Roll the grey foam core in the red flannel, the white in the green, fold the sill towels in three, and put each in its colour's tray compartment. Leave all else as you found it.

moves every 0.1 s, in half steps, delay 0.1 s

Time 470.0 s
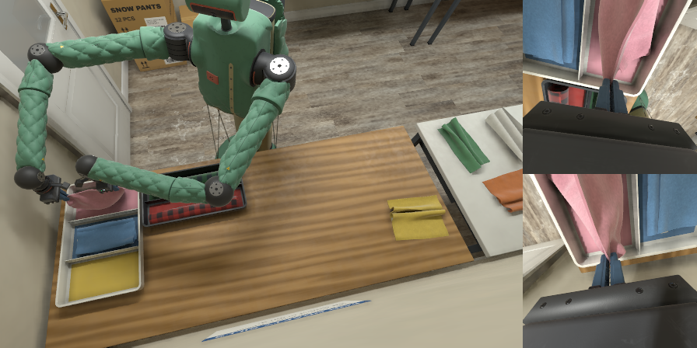C565 R281786354500600500522500403004e279702478 L334785365500600499477501597004e459738345

R505426497e506482484 L505426497
R507428497 L504428500
R508430498 L504428500
R508426498 L504426503
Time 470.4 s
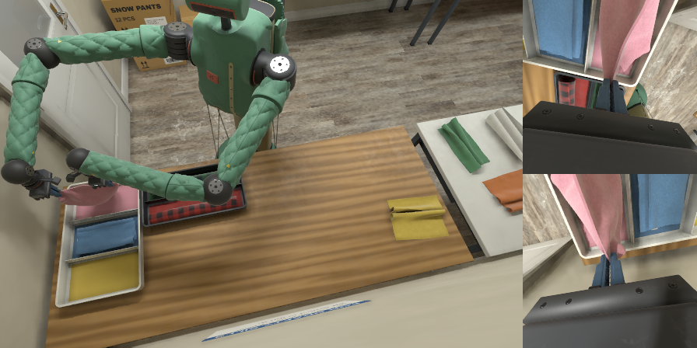C565 R282770353500600500522500403004e279695479 L334769364501600499477501597004e458729343

R504426500 L502426504
R502424504 L502426504
R501426506e507478488 L503430505
R503428505e507476488 L503428505e484450503
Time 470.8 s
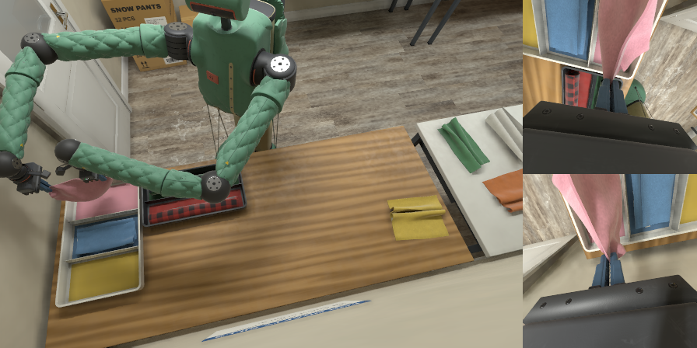C565 R282756354500600500522500403004e279690480 L334755365501600499477501597004e457722343

R504424503 L503428505e487424501
R504426505e506496480 L504426503e489428505
R505426502e509482482 L504426505e485452509
R505428502e509472482 L504426503e486454509
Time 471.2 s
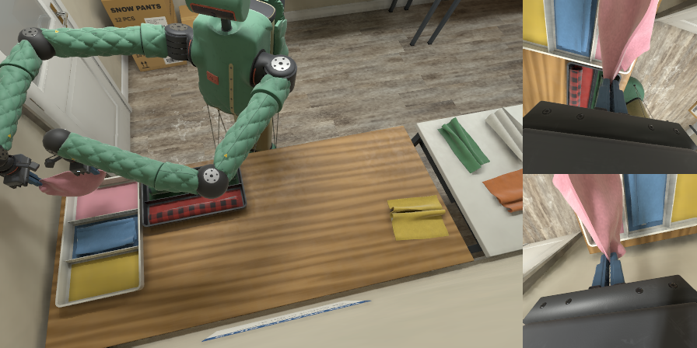C565 R282743354500600500522500403004e280687481 L334742366501600499477501597004e457710343

R508426503e511474482 L507430501e493434508
R512428503e509480481 L513426500e499434507
R515430504e510482480 L519432502e498458505
R518432500 L519434502e496470506
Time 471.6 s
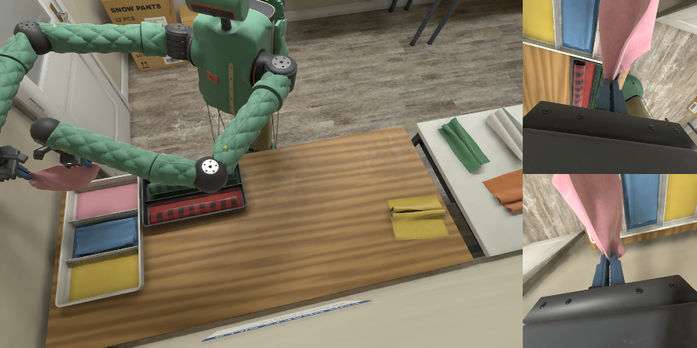C565 R284728354500600500522500403004e281679481 L336726366501600499477501597004e458695343

R518440500 L516444501e499462507
R514454498 L512454501e498456510
R511466499 L510466502e495464509
Le492488506
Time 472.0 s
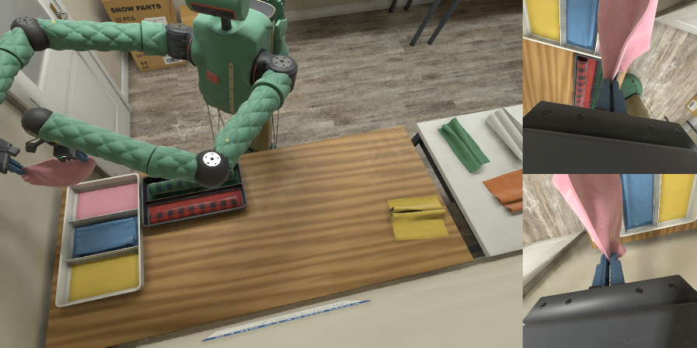C565 R286719354500600500522500403004e283676480 L338718366501600499477501597004e460687344

R503490501
hold
hold
hold
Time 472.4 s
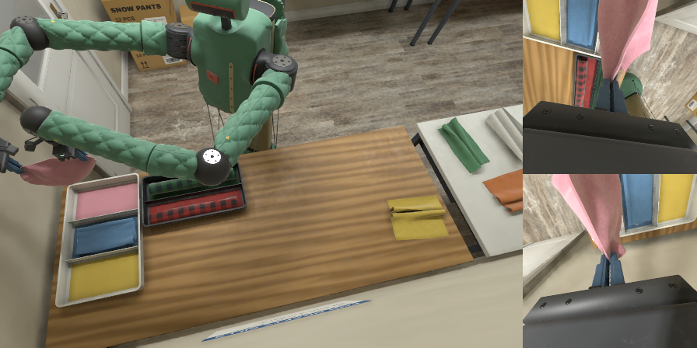C565 R286718354500600500522500403004e283675480 L338717366501600499477501597004e461685344

R505494502 L505494502
hold
hold
hold
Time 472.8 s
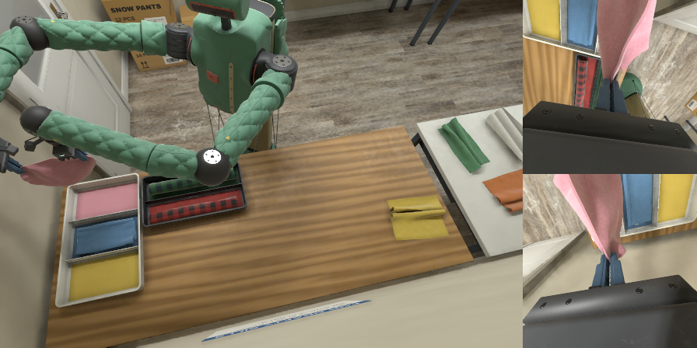C565 R286718354500600500522500403004e283675480 L338717366501600499477501597004e461684344

hold
L503498501
hold
hold
hold
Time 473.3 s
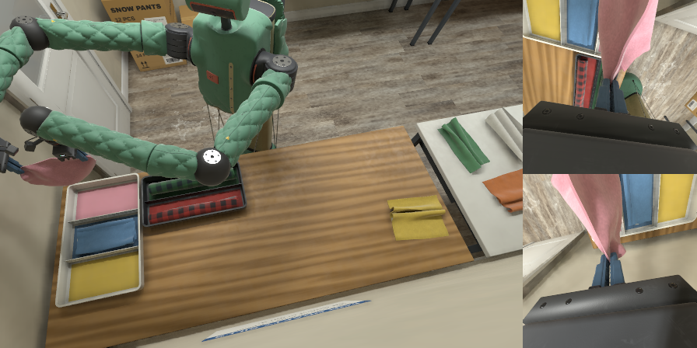C565 R286718354500600500522500403004e283675480 L338717366501600499477501597004e461684344

hold
hold
B499500505
B498499515
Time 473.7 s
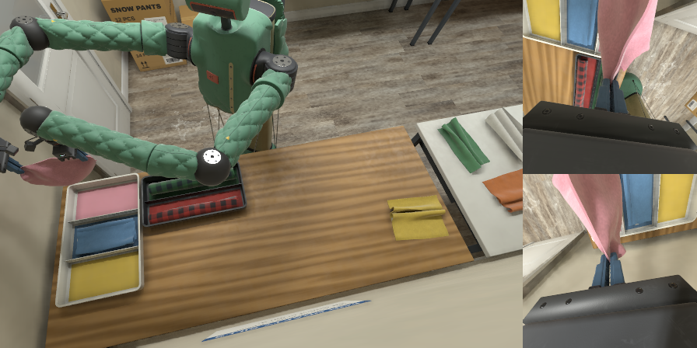C565 R287718353500600500523500403004e283675479 L339717365501600499476501597004e462684344

B496498528
B495498541
B493497552
B492497563
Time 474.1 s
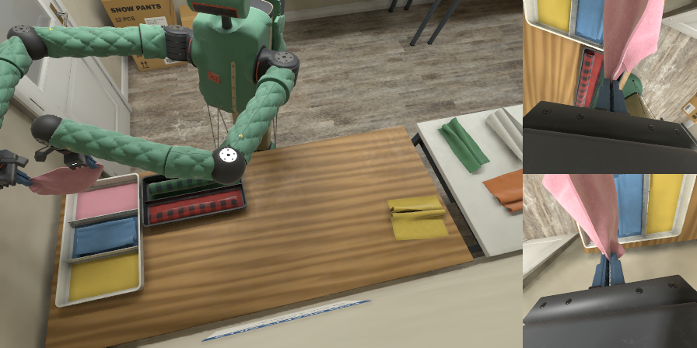C565 R305718336500600500533500406004e287675461 L355717354501600499466501594004e480684346

B491496570
B490496578
B490496580
B490496580
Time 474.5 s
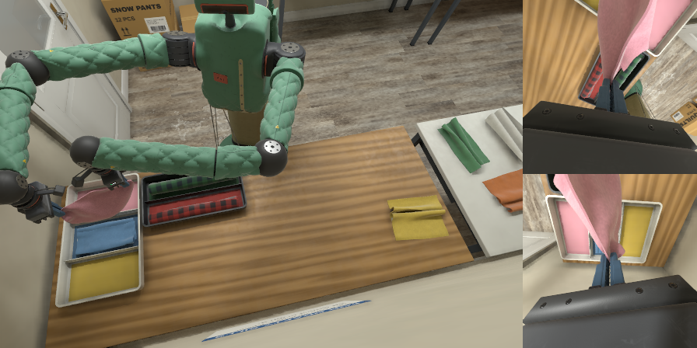C565 R338718312500600501550501413004e296675436 L385717339501600500449501586004e504684352

B490495580
B490496576
B491496570
B492497562
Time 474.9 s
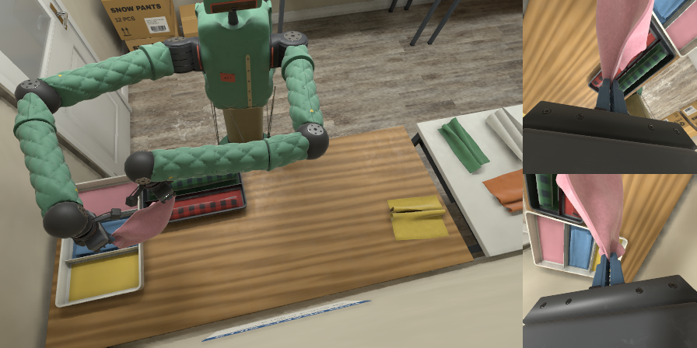C565 R383718292500600500567501426004e315675404 L423717328501600500432501573004e536684368

B494498550
B495498538
R499498503499500498500 B497498526
B498499512
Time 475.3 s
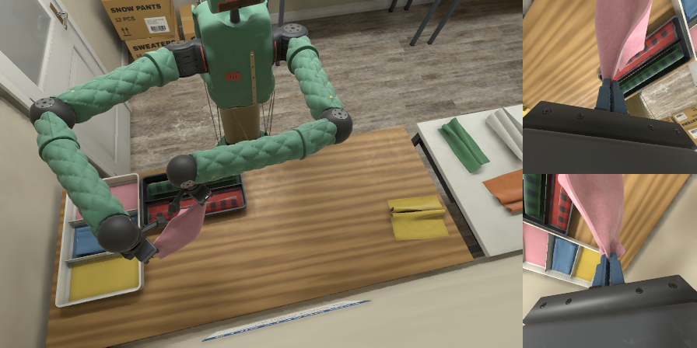C565 R413718285499600500577501436004e332675384 L447717326501600500423500563004e556684382

R499496503
hold
hold
hold
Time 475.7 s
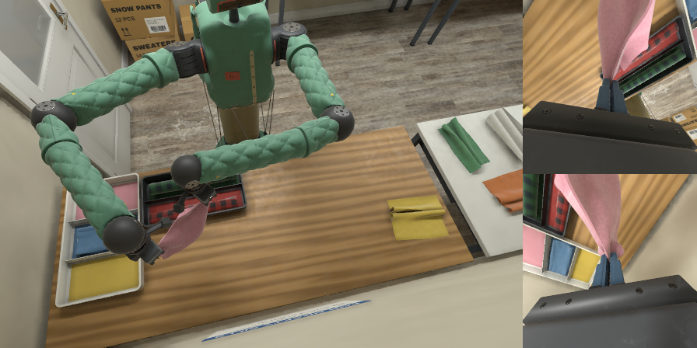C565 R415718285500600500577500437004e334675382 L449717326501600500422501562004e559684385

R504496505 B500500500
L504498505
R510496507500502500500 L511498504500502500500
R522498510500504500500 L524498504500504500500
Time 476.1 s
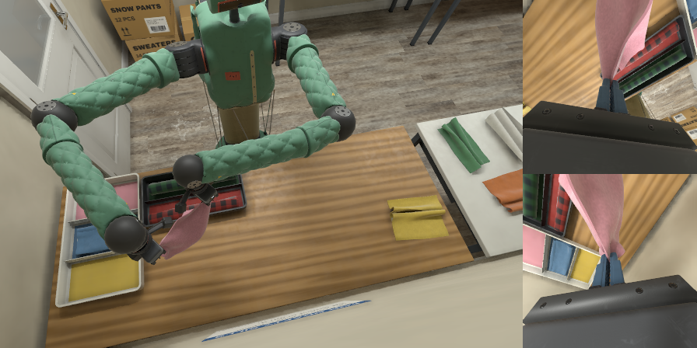C565 R416718285500600500577500437004e335675382 L450717326501600500422501562004e559685385

R537500514500506500500 L546500503500508500500
R550504518500510500500 L563504504500510500500
R561504522500512500500 L576506502500512500500
R565506525500512500500 L580504502498514501500e554518512
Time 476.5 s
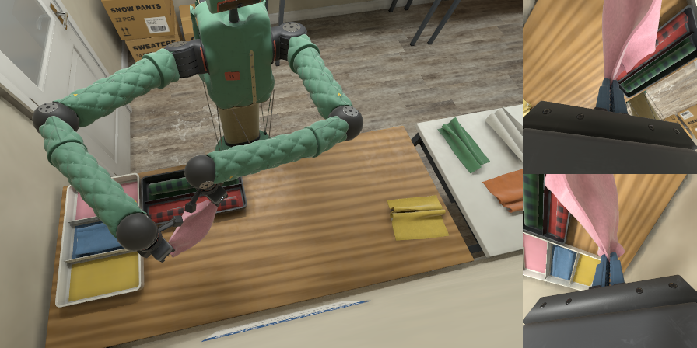C565 R423719287500600500573500432004e337675380 L459718326501600500426501567004e567686386

R565506525500512500500 L583506503498514501500e556516516
R564508523500514500500e541498474 L580508502500514500500e554518517
R564508523499514498500e543498473 L580510502502514499500e551524516
R566506522499514498500 L583506503500514500500e553522519
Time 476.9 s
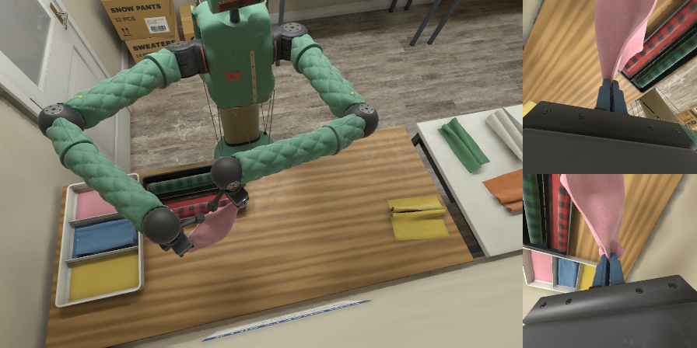C565 R436721292500600500567500425004e342674377 L476720326500600499433501574004e580689390

R566508522500514500500 L583508503500514500500e554524521
R567510520500514500500 L585508502500514500500e552522522
R566508518500514500500 L584510501500512500500e550520523
R564514519500512500500 L583516499500512500500e546526523
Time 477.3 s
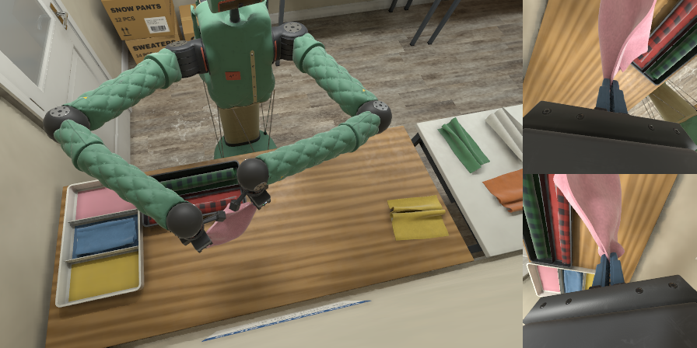C565 R450723295500600500559500419004e349672374 L493722326500600499441501580004e594691396

R564510514500512500500 L580514496500514500500e541524521
R566512513499514498500 L579512494500514500500e538522520
R568512513499514498500 L578514492500512500500e539522522
R566516513500512500500 L577516490500512500500e533524520
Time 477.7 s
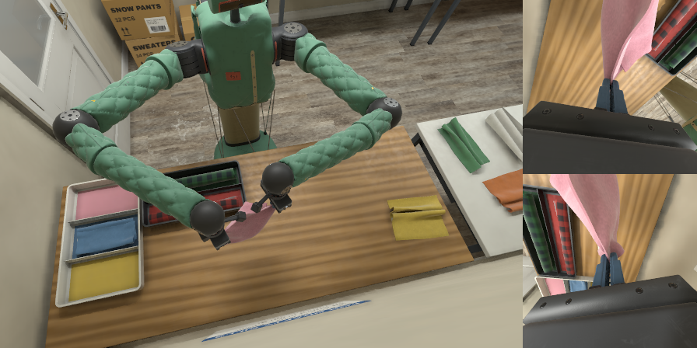C565 R463727298500600500551500414004e357671370 L510726324500600499448501586004e605695402

R567516511500512500500 L579516490500512500500e534524522
R568518508500512500500 L581518489500512500500e532524521
R569518505500512500500 L578520488500512500500e529522520
R566522504500512500500 L576524484500510500500
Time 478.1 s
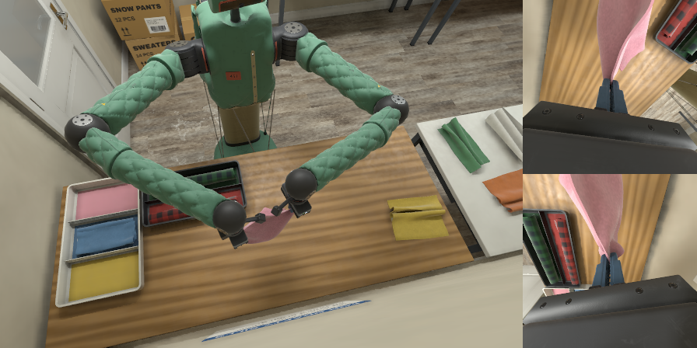C565 R477731299500600500544500410004e367671366 L526730322500600499456500590004e614698408

R568522504497510499500 L575522481500510500500
R566524500497510499500 L573524481499510498500
R565524498500510500500 L572524484499512498500
R568526499500512500500 L574526483500512500500
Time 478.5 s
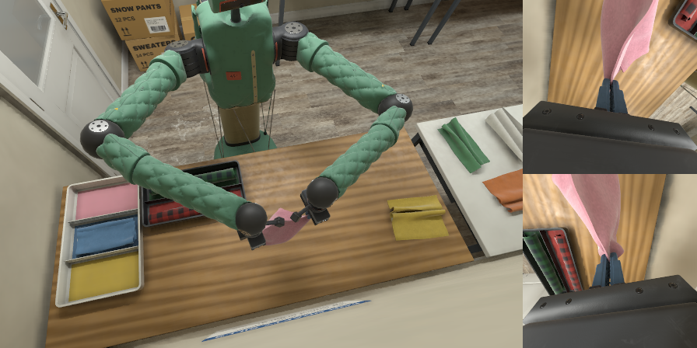C565 R491736299500600500537500407004e378672362 L541736317500600500463500593004e620702413

R571524500500512500500 L576526482500510500500e515518513
R568522499499510498500e581518480 L575524481498510501500e511514510
R565522498499510498500 L575524481497510499500
R564522499500510500500 L571524482499510498500
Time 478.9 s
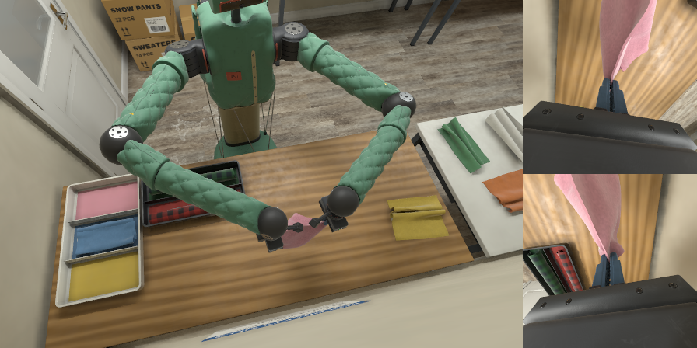C565 R505742298500600500530500405004e391674358 L557742313499600499470500595004e626704418

R559526499500510500500 L565524483499510498500
R550522499499510498500 L556520483500508500500
R535514499 L539512489500506500500
R521508501500504500500 L526504494
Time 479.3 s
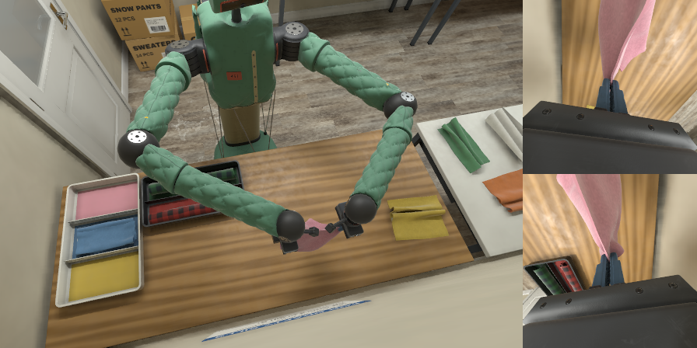C565 R517747297500600500523500403004e403677356 L570747309499600500476500597004e629707421

L509498500499502498500
R500498504498502501500 L501496502
hold
hold
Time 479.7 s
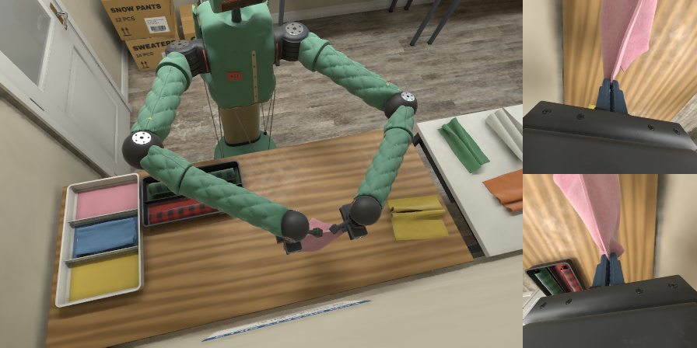C565 R519748297500600500522500402004e406678356 L573748309500600499477501597004e629708421

R498496501
hold
hold
hold
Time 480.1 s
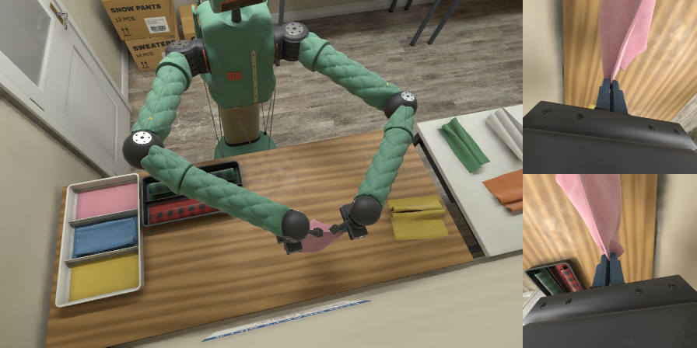C565 R520748297500600500522500402004e406677355 L573748309500600499477501597004e629708421

hold
hold
R495498503 L495496503
R492498502 L494496501
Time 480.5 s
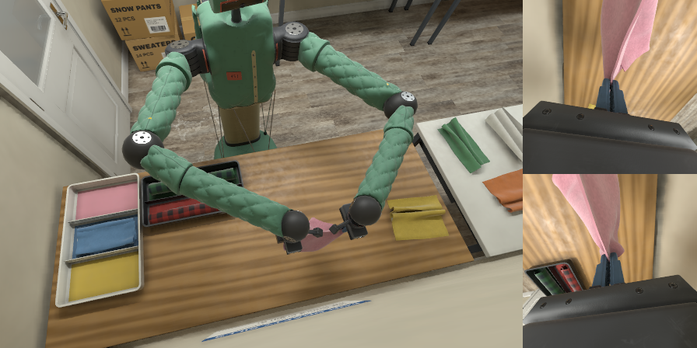C565 R519748297500600500522500402004e406677356 L573748309500600499477501597004e629708421

L494496501
hold
hold
hold
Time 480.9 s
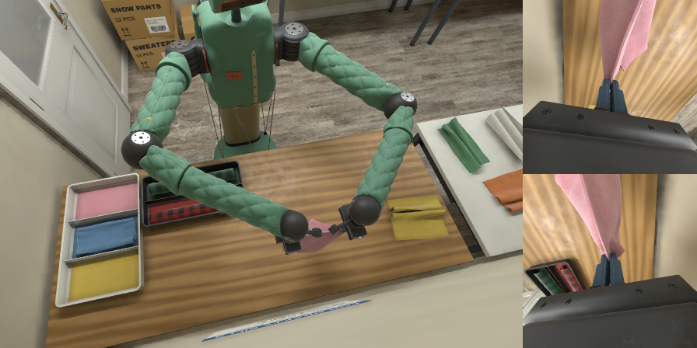C565 R519748297500600500522500402004e406677356 L572748308500600499477501597004e629708421

hold
hold
R497498504
R497506504 L495504504
R497518504 L496516506
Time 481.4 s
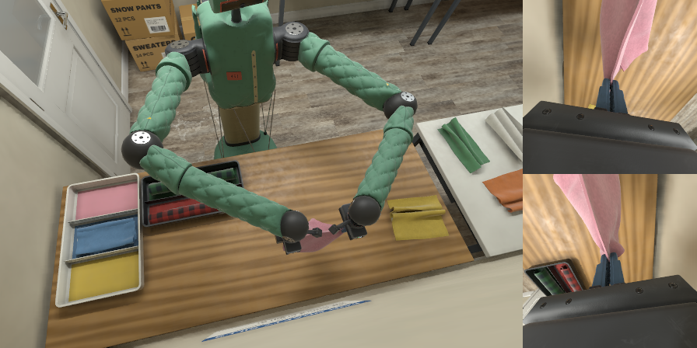C565 R519748297500600500522500402004e406678355 L572748308500600499477501597004e629708421

R498536505 L495530509e494520492
R500548509 L495542509e495522494
R499560512e519532493 L494552511e495528494
R494568511e515548491 L493558512e493536494
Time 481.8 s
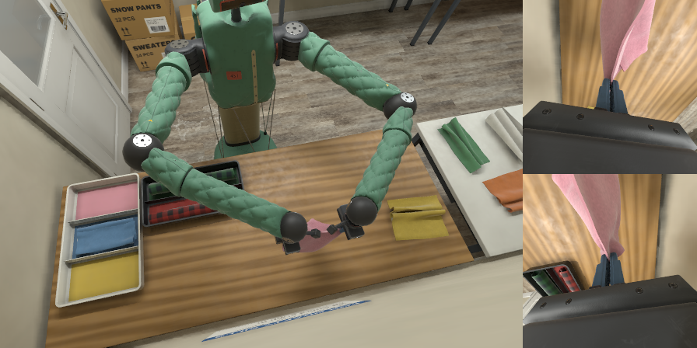C565 R519755298500600500522500402004e406680355 L572754310500600499477501597004e630710422

R496568511e515552489 L492558511e492536493
R495574513e515558489 L492566515e493540494
R493570519e514548491 L492568521e497540499
R490566527e507546492 L493564528e502538504
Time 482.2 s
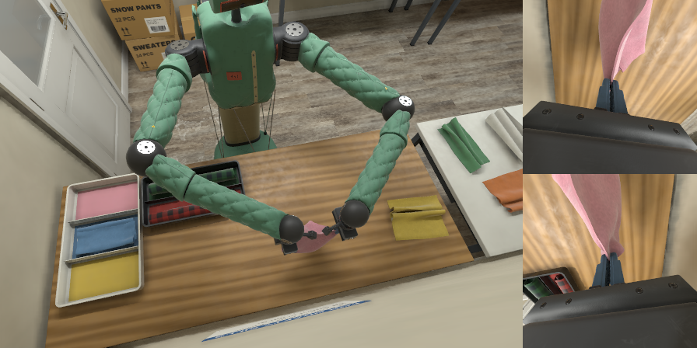C565 R519770300500600500522500402004e406687353 L571767312500600499477501597004e631716424

R490562536e503544492 L492560535
R488558541e501540493 L490554540
R487556543e502536495 L486550542
R488558545e498538496 L486552542
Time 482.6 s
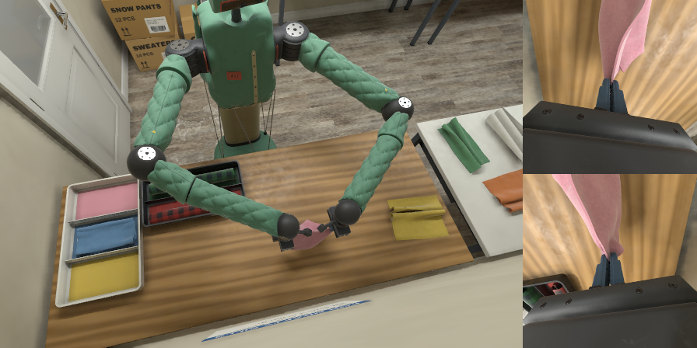C565 R517784307500600499522500403004e403693353 L570780318500600499477501597004e634721427

R489560547e505540496 L486552542
R489556547e503538496 L487552543
R489556547e503538496 L485556549
R489552547e503536496 L483552550
